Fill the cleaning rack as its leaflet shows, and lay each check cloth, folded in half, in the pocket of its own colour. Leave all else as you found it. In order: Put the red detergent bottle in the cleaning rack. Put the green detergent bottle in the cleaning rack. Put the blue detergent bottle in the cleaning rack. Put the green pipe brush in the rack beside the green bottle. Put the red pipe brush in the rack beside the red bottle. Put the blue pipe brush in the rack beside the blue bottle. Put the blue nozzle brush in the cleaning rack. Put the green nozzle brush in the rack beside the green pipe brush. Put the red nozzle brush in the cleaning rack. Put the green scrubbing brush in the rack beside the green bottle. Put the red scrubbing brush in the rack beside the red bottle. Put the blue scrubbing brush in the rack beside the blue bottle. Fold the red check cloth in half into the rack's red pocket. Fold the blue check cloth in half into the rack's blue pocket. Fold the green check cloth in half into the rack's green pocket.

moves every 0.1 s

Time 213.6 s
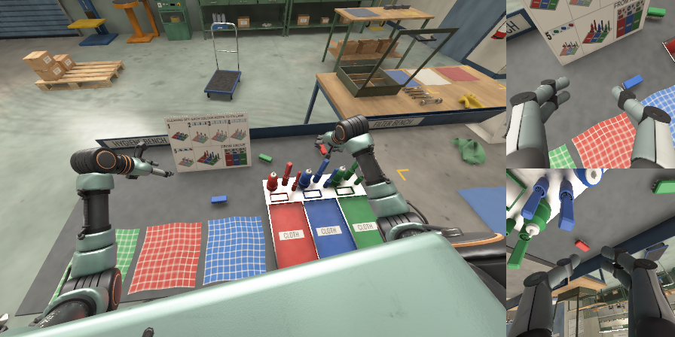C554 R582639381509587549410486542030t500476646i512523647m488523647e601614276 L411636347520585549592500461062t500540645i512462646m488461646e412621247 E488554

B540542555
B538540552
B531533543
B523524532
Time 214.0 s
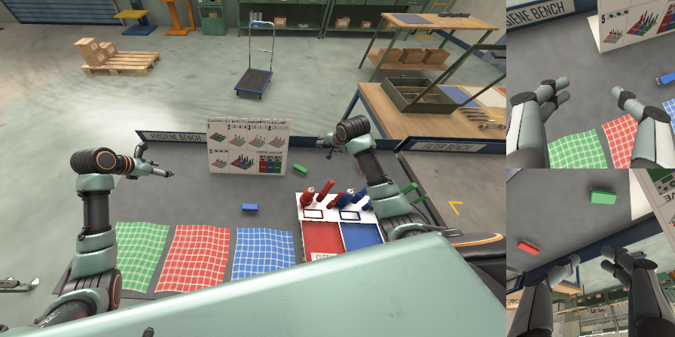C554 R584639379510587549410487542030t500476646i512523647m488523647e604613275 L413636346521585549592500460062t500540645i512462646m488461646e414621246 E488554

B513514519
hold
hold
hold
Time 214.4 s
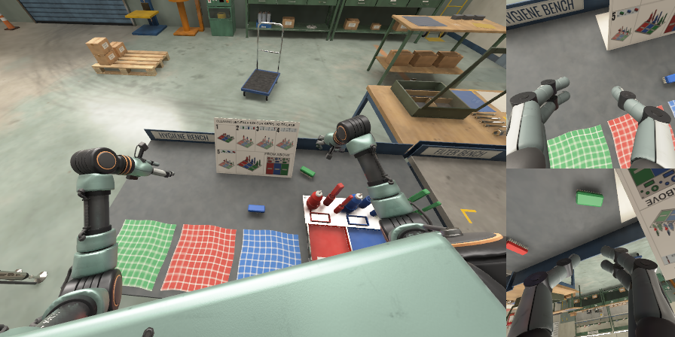C554 R584639380510587549410486542030t500476646i512523647m488523647e600613279 L413636346521585549592500460062t500540645i512462646m488461646e410621247 E488554

hold
hold
hold
hold
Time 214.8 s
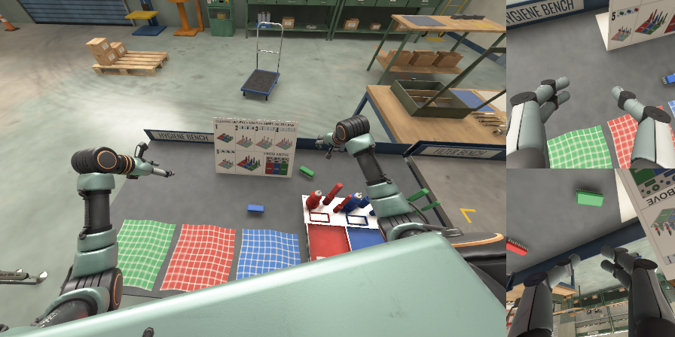C554 R583639380509587549410486542030t500476646i512523647m488523647e600613279 L412636346521585548592500461062t500540645i512462646m488461646e411621247 E488554

hold
hold
hold
E498500
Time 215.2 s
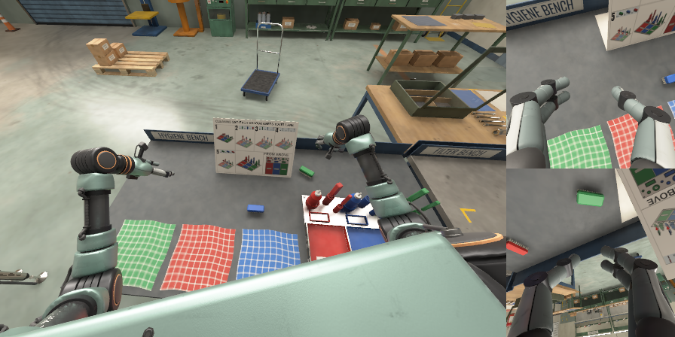C554 R583639380509587549410486542030t500476646i512523647m488523647e599613279 L412636346521585549592500461062t500540645i512462646m488461646e410621247 E488554

E483502
E459505
E439508
E438508
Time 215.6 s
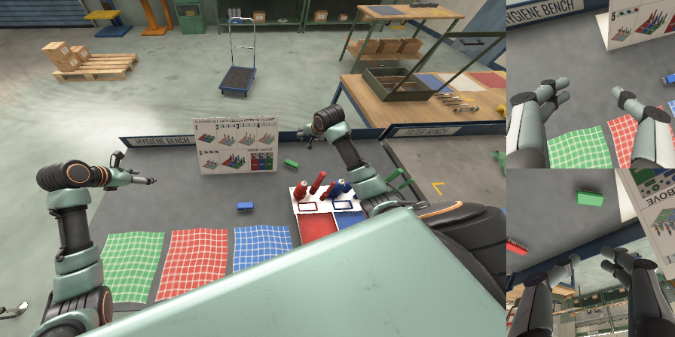C555 R558639392501587550405486526030t500476646i512523647m488523647e590613295 L394636330512585551597500476062t500540645i512462646m488461646e409621232 E478555

E457506
hold
hold
hold
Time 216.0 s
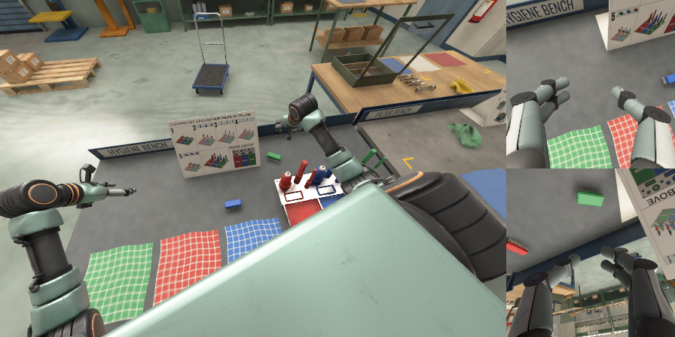C556 R539638398496587549402486516030t500476646i512523647m488523647e583613305 L384635318506585552599500487062t500540645i512462646m488461646e410621222 E472556

hold
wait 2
R499503500498501500500t500496500i500505500m500505500
R498509500496502500500t500487500i500513500m500513500
R497514501493504499500t500480500i500520500m500521500
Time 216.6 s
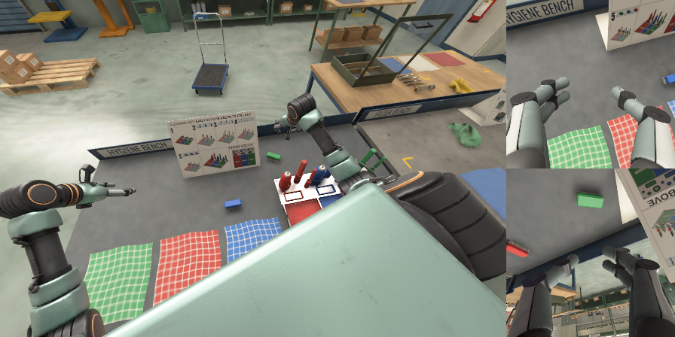C556 R539640398496588547402487517039t500471646i512528647m488528647e580613306 L384635318506585552599500487062t500540645i512462646m488461646e410621222 E472556

R495518502491505499500t500475500i500525500m500525500
R494521502489506499500t500480500i500520500m500520500
R495523502489506499500t500488499
R495523502489506499500i500505499
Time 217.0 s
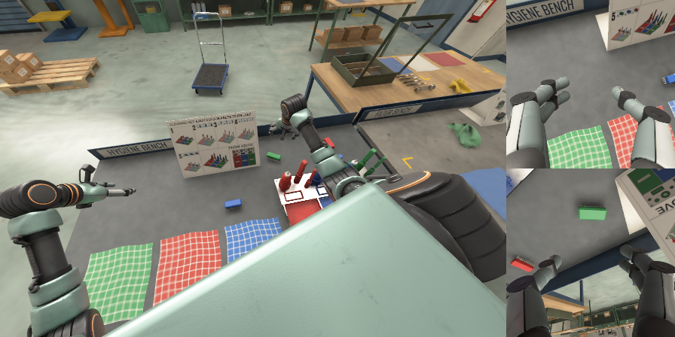C556 R537650399501594533404491527089t500446646i512552647m488552647e569615310 L384635318506585552599500487062t500540645i512462646m488461646e410621222 E472556

R495525502489506499500
R494527501489506499500
R494531501490505499500
R494534501493504499500
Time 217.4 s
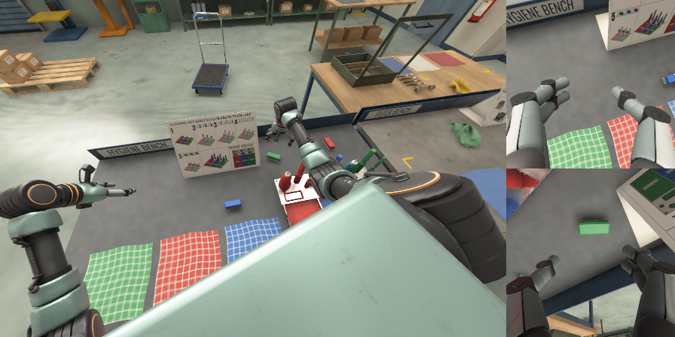C556 R534662400504598517407498536092t500445645i512554646m488554647e558613315 L384635318506585552599500487062t500540645i512462646m488461646e410621222 E472556

R496535500
R497531498499501500500
R498526498
R498519498
